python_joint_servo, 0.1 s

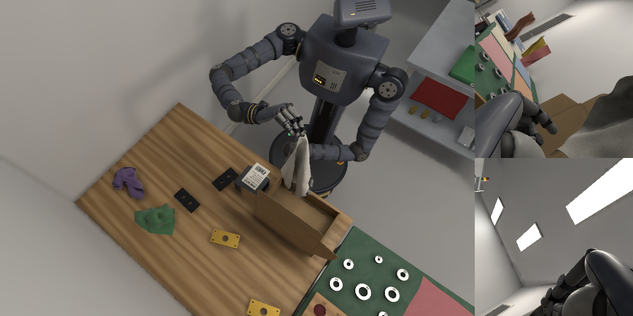R joints 87 25 -61 82 -6 37 74, 541 79 591, 24 96 -17, -45 27 85, 0, tips 13 43 124, 20 48 125, 4 49 127, -13 47 121, -27 49 110. L joints 22 7 -53 95 100 96 -5, 563 129 218, 97 10 24, 10 -99 0, 22, tips 15 -21 124, 15 -72 125, 6 -44 75, -10 -40 66, -21 -39 60. Torso joints 729. Base. Camera 1016 226 1386, -34 -29 -89, -56 82 -5
right.servo_j([1.520, 0.440, -1.061, 1.429, -0.107, 0.647, 1.300])
right.gripper.move(0.000)
right.move_thumb(0.013, 0.043, 0.124)
right.move_index(0.020, 0.048, 0.125)
right.move_middle(0.004, 0.049, 0.127)
right.move_ring(-0.013, 0.047, 0.121)
right.move_little(-0.027, 0.049, 0.110)
left.servo_j([0.387, 0.130, -0.920, 1.659, 1.742, 1.673, -0.089])
left.gripper.move(0.022)
left.move_thumb(0.015, -0.021, 0.124)
left.move_index(0.015, -0.072, 0.125)
left.move_middle(0.006, -0.044, 0.075)
left.move_ring(-0.010, -0.040, 0.066)
left.move_little(-0.021, -0.039, 0.060)
torso.move(0.729)
base.move(0.000, 0.000, 0.000)

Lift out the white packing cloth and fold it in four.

right.move_thumb(0.017, 0.060, 0.117)
right.move_index(0.020, 0.038, 0.122)
right.move_middle(0.005, 0.041, 0.122)
left.servo_j([0.389, 0.130, -0.919, 1.667, 1.742, 1.672, -0.098])
left.move_index(0.015, -0.073, 0.125)
left.move_ring(-0.010, -0.041, 0.066)
left.move_little(-0.021, -0.039, 0.059)
